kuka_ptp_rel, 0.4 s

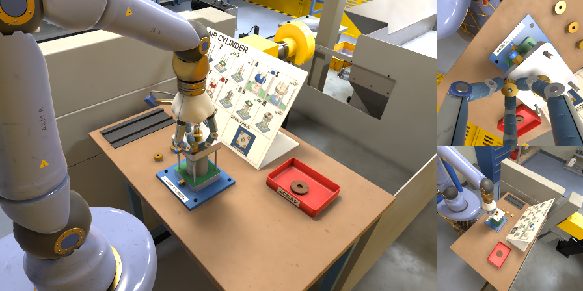R joints 0 0 5 121 0 59 -3, 395 30 163, 0 0 -100, 99 15 0, 19, tips 0 -18 144, 14 10 144, -14 9 145. Torso joints 503. Base. Camera 1 -407 646, 57 52 -64, 69 -72 3

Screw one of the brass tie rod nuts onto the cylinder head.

PTP_REL {A1 0.02, A2 0.06, A3 -0.01, A4 -0.06, A5 0.00, A6 0.01, A7 -0.03}
GRIP(24.5)
SET_thumb({thumb_x 0.0, thumb_y -26.2, thumb_z 14.6})
SET_index({index_x 32.7, index_y 21.0, index_z 25.3})
SET_middle({middle_x -34.4, middle_y 19.3, middle_z 26.7})
